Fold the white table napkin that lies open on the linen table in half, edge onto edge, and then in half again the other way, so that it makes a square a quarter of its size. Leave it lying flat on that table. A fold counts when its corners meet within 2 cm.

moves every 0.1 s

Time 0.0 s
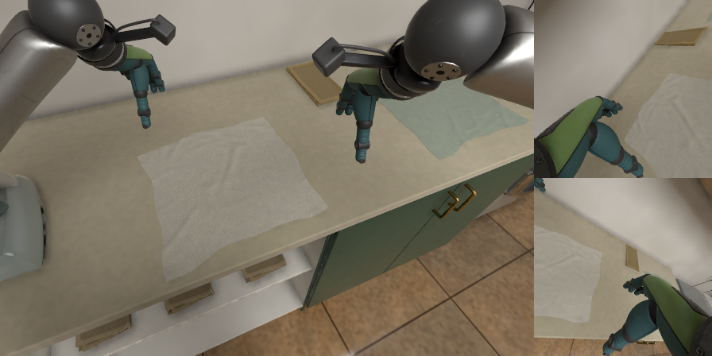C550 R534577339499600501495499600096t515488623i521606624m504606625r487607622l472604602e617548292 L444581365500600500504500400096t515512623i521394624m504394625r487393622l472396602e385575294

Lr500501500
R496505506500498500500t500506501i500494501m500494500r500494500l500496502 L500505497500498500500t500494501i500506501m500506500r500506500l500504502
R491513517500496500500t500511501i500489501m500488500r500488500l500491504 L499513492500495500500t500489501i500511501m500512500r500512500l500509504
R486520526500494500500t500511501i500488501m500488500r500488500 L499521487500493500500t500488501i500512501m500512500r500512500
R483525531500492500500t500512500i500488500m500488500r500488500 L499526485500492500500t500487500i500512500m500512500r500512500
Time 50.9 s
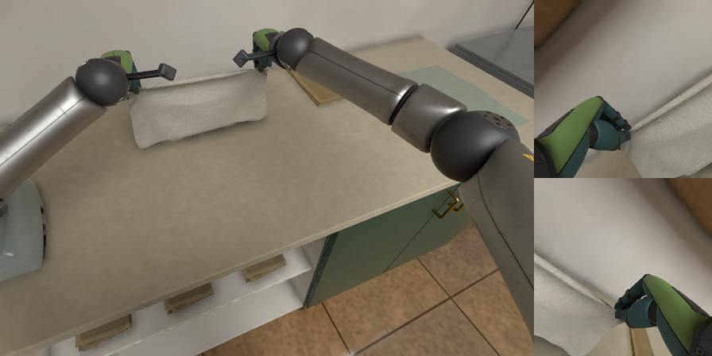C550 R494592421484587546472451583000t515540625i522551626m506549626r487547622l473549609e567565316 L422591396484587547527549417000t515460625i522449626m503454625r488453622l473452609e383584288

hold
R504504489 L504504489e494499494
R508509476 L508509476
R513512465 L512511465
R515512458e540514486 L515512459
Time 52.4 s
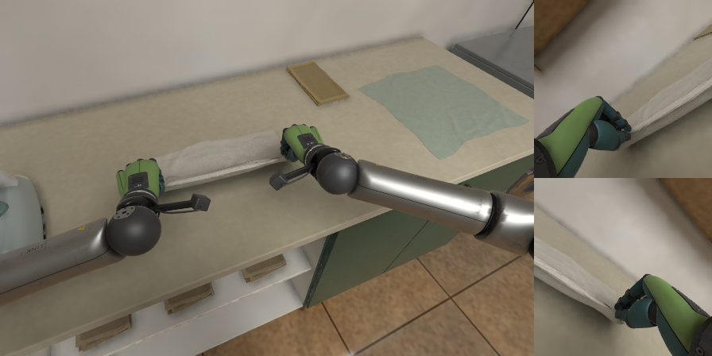C550 R512624369484587547472451582000t515540625i522551626m506549626r487547622l473549609e605590291 L440623344484587547528550418000t515460625i522449626m503454625r488453622l473452609e375598265

R509524474e512512482 L509524474
R506515482 L506515482
R503507491 L503507491
hold
L500500500
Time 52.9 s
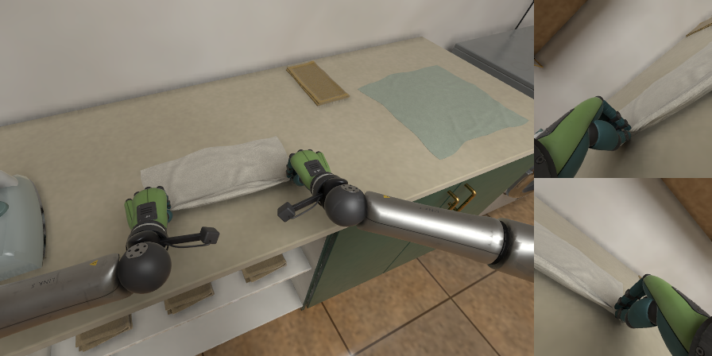C550 R514632361484587547472451582000t515540625i522551626m506549626r487547622l473549609e609594285 L443631336484587547528549418000t515460625i522449626m503454625r488453622l473452609e376601262

hold
L500500500500501500500
hold
Rt505537481i497481491m499492495r500504501l498503501 L500500500
Rt502508496i499505501m498513501r498520503l495516503
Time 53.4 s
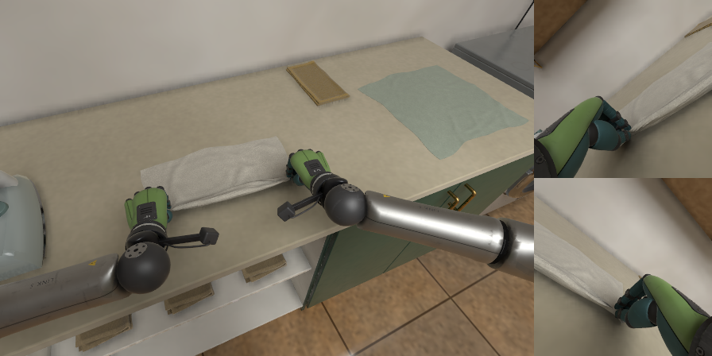C550 R514632361484587547472451582000t514540625i522551626m505549626r487549622l472551610e609594285 L443631336485587547527549417000t515460625i522449626m503454625r488453622l473452609e376601262

R500500499t500473501i500537502m498535502r498536502l497535501
Rt501458500i500539501m500539501r500540499l502535498
Rt500457500i499530498m500528499l504527495
R500501500i499514497m500515498r502514497l502514496
Rt500477497i499506498m500507498l501508497
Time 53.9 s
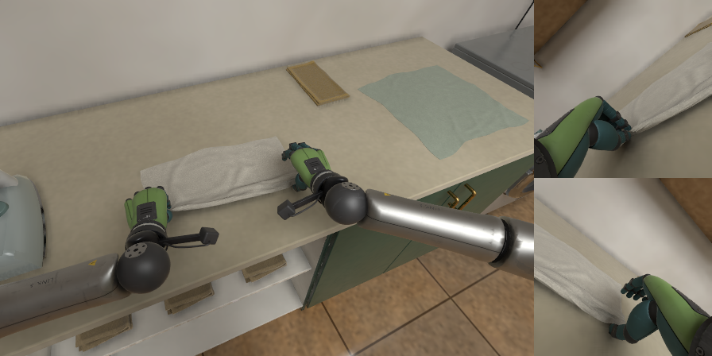C550 R514630361484587547472450582065t515512625i521592626m504592626r487593622l471594608e609594286 L443631336485587547527549417000t515460625i522449626m503454625r488453622l473452609e376601262

Rt500477497l501503499
Rt500477497
Rt500477497l500502499
R501507498t499478496
R501507497t499478496
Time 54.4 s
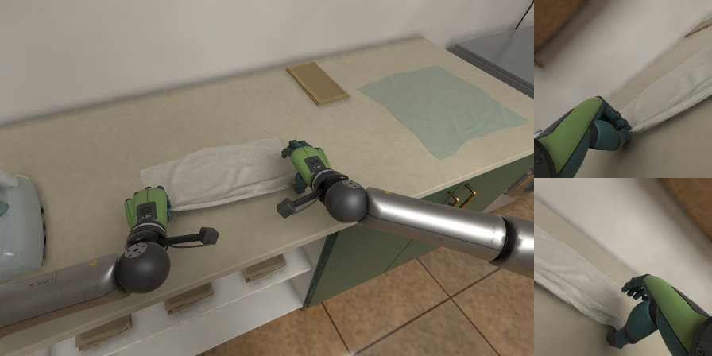C550 R514629361484587547472451582077t516502624i521594626m504594625r487594621l473593608e609593286 L443631336485587547527549417000t515460625i522449626m503454625r488453622l473452609e376601262

R501507497t499479496
R501506497
R502503496498500499500
R502499495495500498500
R501491496492500497500t500489496
